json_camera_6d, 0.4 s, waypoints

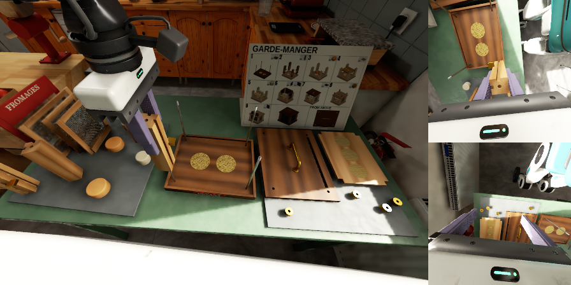R 421 64 206, 0 61 80, -99 -8 6, 128. L -125 -4 338, 0 61 79, -11 79 -61, 36. Base. Head 6 53. Camera 497, 0 -61 -80
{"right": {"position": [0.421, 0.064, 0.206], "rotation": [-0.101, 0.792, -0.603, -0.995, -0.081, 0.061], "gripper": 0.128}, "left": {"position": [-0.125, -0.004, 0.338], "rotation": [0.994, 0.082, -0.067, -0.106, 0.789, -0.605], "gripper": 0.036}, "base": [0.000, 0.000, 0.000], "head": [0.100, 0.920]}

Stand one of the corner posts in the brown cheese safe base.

{"right": {"position": [0.421, 0.064, 0.206], "rotation": [-0.101, 0.792, -0.603, -0.995, -0.081, 0.060], "gripper": 0.128}, "left": {"position": [-0.124, 0.030, 0.384], "rotation": [0.994, 0.082, -0.066, -0.106, 0.787, -0.608], "gripper": 0.026}, "base": [0.000, 0.000, 0.000], "head": [0.099, 0.919]}
